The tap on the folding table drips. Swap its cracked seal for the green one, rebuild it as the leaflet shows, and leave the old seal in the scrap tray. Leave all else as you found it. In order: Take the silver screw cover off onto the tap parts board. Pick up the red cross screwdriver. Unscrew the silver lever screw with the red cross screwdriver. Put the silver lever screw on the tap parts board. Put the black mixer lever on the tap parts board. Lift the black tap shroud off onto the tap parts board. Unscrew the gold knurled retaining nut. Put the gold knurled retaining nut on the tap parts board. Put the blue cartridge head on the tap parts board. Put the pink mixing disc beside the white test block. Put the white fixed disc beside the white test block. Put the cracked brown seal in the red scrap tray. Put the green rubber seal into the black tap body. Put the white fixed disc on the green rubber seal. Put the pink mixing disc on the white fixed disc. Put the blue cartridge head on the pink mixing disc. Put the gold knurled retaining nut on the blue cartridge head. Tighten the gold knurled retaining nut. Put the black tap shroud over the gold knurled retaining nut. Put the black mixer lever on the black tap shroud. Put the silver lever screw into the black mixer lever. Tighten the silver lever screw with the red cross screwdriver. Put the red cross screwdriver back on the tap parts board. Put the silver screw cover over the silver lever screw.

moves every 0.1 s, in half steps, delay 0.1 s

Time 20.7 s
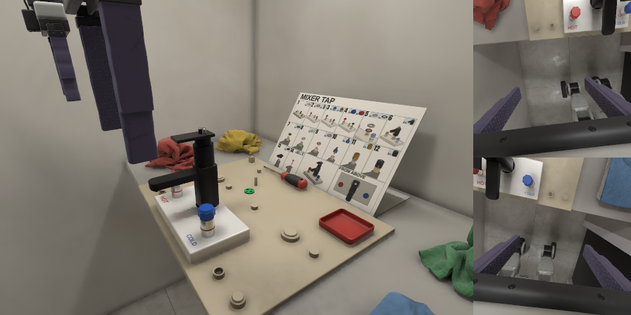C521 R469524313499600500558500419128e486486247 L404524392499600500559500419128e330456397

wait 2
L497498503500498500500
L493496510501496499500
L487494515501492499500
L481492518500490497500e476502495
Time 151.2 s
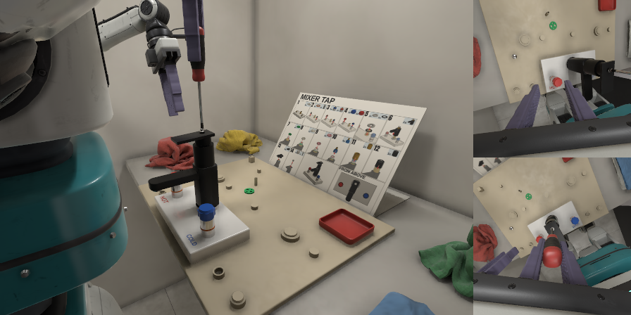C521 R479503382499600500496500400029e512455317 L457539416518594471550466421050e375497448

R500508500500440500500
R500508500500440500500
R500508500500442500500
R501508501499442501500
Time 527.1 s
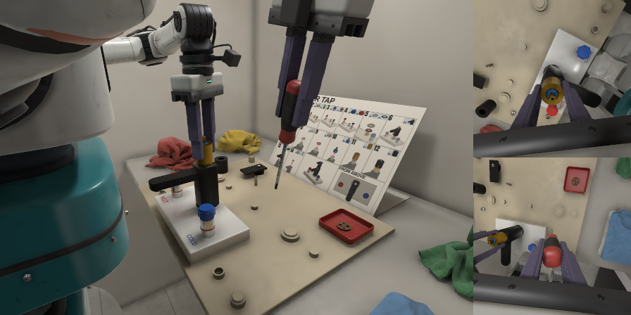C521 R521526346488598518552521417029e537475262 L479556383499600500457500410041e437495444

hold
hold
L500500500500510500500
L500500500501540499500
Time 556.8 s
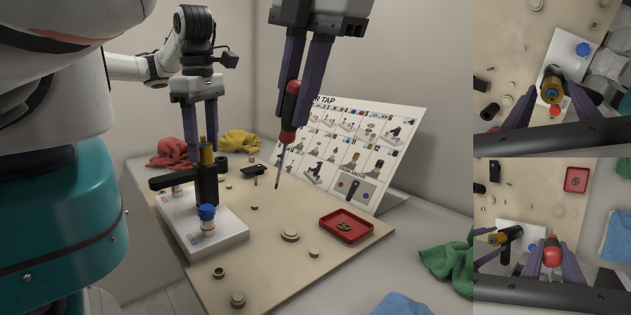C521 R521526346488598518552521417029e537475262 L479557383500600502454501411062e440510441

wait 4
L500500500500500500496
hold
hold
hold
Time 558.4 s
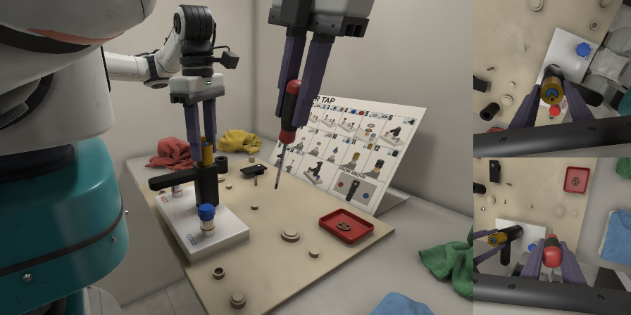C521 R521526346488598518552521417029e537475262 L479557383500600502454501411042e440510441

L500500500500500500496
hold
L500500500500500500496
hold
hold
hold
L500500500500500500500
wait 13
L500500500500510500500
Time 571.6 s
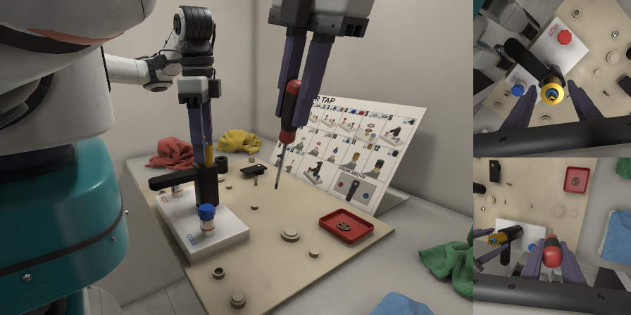C521 R521526346488598518552521417029e537475262 L481557382501600500506500600062e439513441

L500500500499440499500
L500500500499440499500
L500500500500440500500
L500500500499440501500
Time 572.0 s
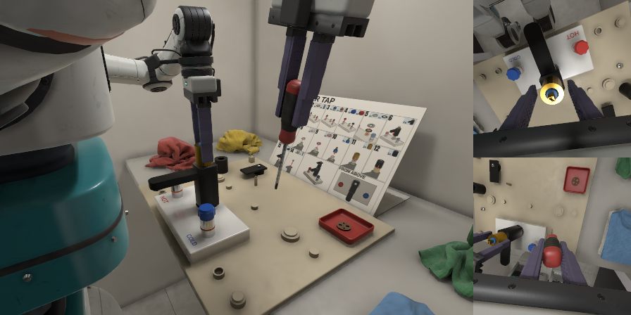C521 R521526346488598518552521417029e537475262 L481557383502600500461501592062e439513442

L500500500499440501500
L500500500500440500500
L500500500500440500500
L500500500500440500500
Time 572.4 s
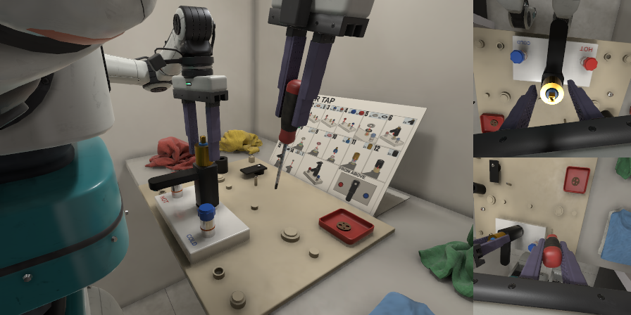C521 R521526346488598518552521417029e537475262 L480557383502600500424501564062e439513441

L500500500500440500500
L499500499500440500500
L499500499500440500500
L500500500500440500500
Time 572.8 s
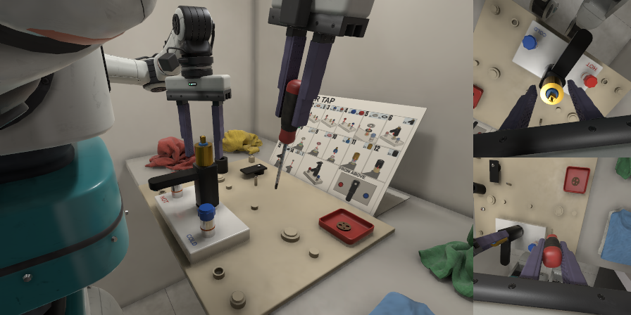C521 R521526346488598518552521417029e537475262 L480557384502600501403501523062e439513441

L501500501499440501500
L501500501499440501500
L500500500500440500500
L499500499500440500500
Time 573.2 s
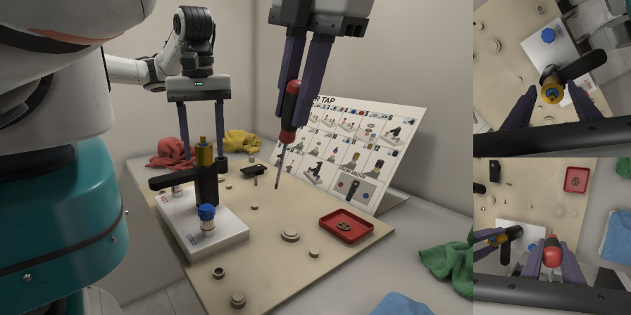C521 R521526346488598518552521417029e537475262 L480557384501600501403501477062e439513441

L499500499500440500500
L500500500500440500500
L500500500500440500500
L500500500499440499500
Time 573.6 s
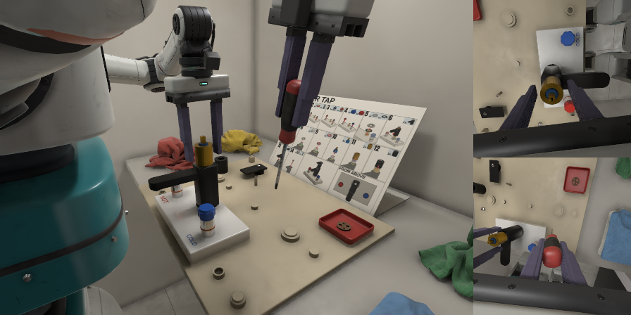C521 R521526346488598518552521417029e537475262 L479557383500600501423501436062e440513441

L500500500499448499500
L501500501500472500500
hold
L500500500
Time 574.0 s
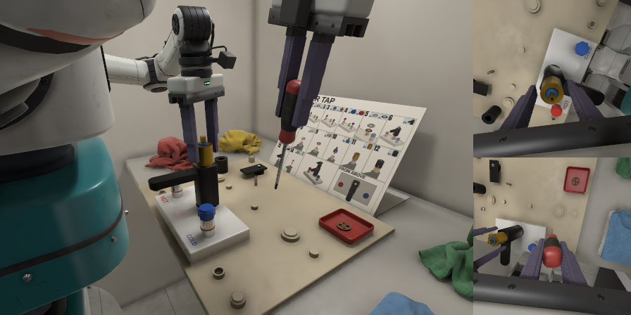C521 R521526346488598518552521417029e537475262 L479557383501600501451501413062e440513441

L499500501500500500500
hold
L500500500
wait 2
L499500499499500501496
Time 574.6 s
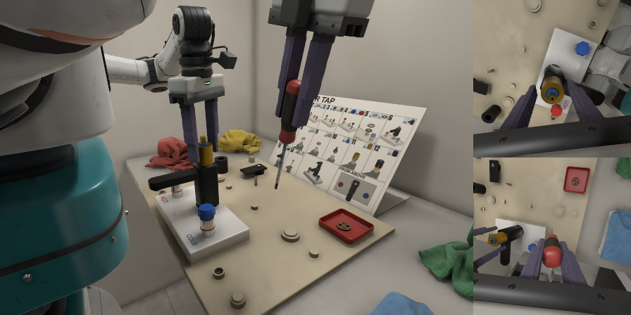C521 R521526346488598518552521417029e537475262 L479557383501600501451501413062e439513441

hold
L500500500500500500500
hold
L500500500500500500496
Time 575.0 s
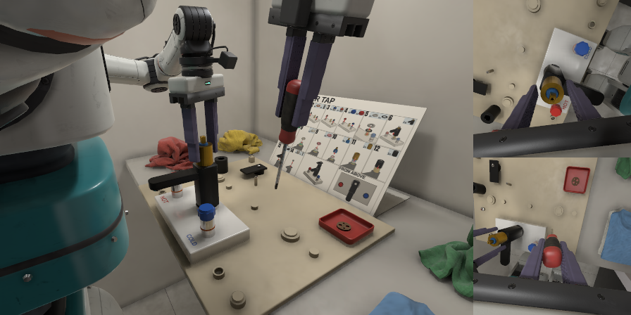C521 R521526346488598518552521417029e537475262 L479557383500600501451501413058e439513441

hold
L500500500500500500496
hold
L500500500500500500496
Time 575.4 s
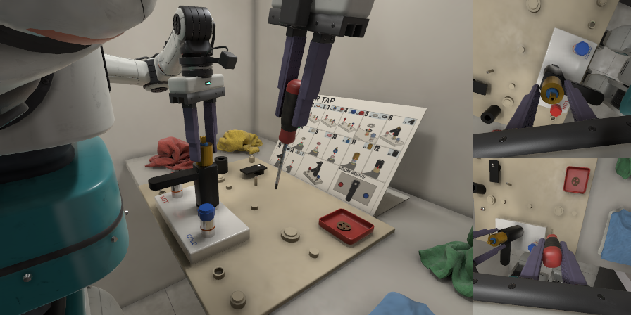C521 R521526346488598518552521417029e537475262 L479557383500600501451501413050e439513441

hold
L500500500500500500496
hold
L500500500500500500496
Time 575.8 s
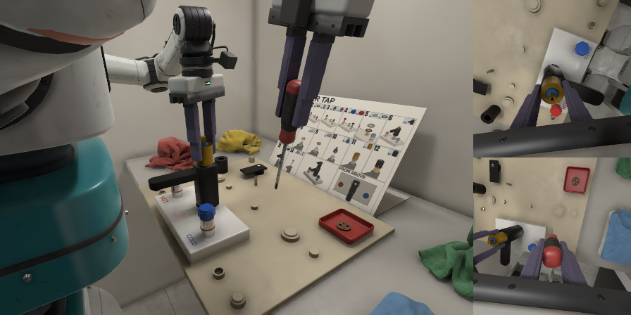C521 R521526346488598518552521417029e537475262 L479557383500600501451501413042e439513441

hold
L500500500500500500496
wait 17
L500500500500510500500
L500500500501540499500
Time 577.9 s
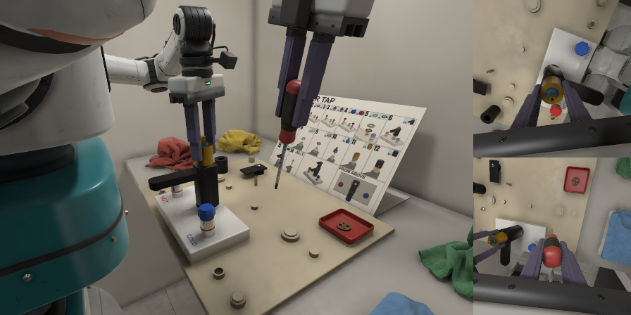C521 R521526346488598518552521417029e537475262 L479557383500600500450500413041e439513441

L500500500501566499500
L501500501500576500500
L501500501500578500500
L500500500501578499500
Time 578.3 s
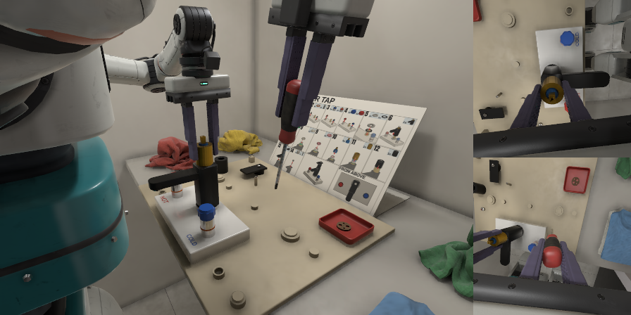C521 R521526346488598518552521417029e537475262 L479557384500600500415500447041e439513441

L500500500501578499500
L500500500501578499500
L501500501501578499500
L501500501501578499500
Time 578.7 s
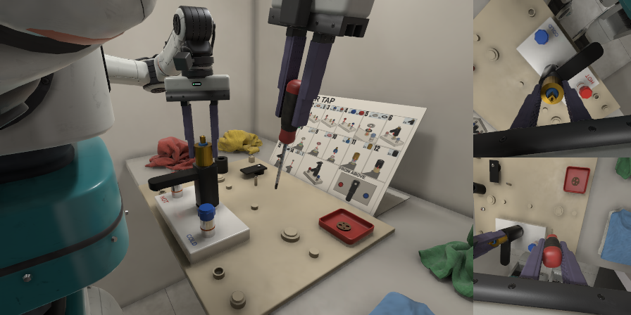C521 R521526346488598518552521417029e537475262 L480557384501600500400501505041e439514441

L500500500501578499500
L500500500501578499500
L500500500501578499500
L501500501501576499500
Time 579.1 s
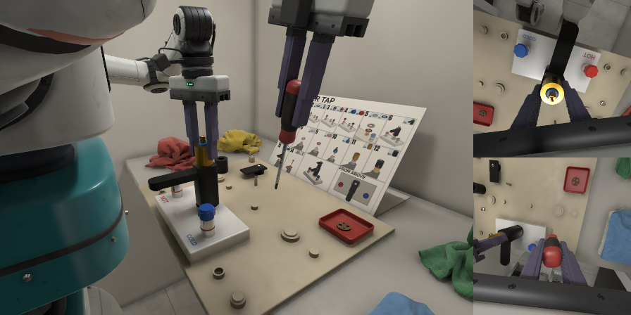C521 R521526346488598518552521417029e537475262 L480557383501600500420501560041e439514441

L500500500500578500500
L500500500500578500500
L500500500500578500500
L500500500500578500500
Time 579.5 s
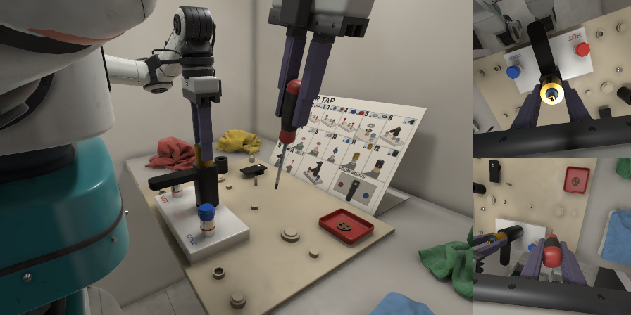C521 R521526346488598518552521417029e537475262 L481557383501600500468500595041e439514441

L500500500500578500500
L500500500500578500500
L500500500500578500500
L500500500500568500500
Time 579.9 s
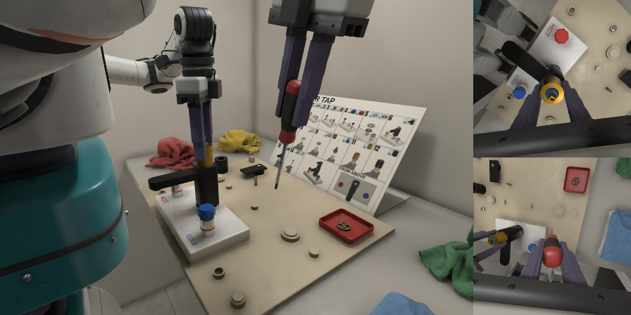C521 R521526346488598518552521417029e537475262 L481557382501600499527500596041e440514441

L499500501500538500500
hold
hold
L500500500500500500521
hold
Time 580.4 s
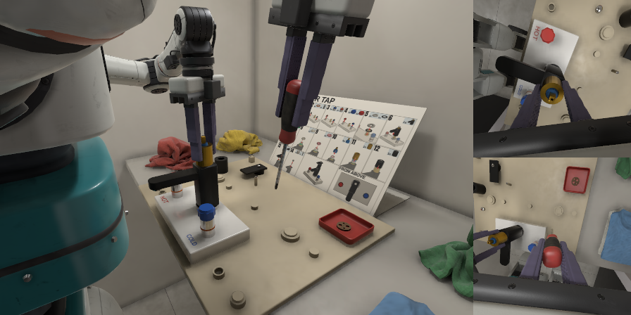C521 R521526346488598518552521417029e537475262 L481557382501600499549500587041e439514441

hold
hold
hold
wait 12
L500500500500492500500
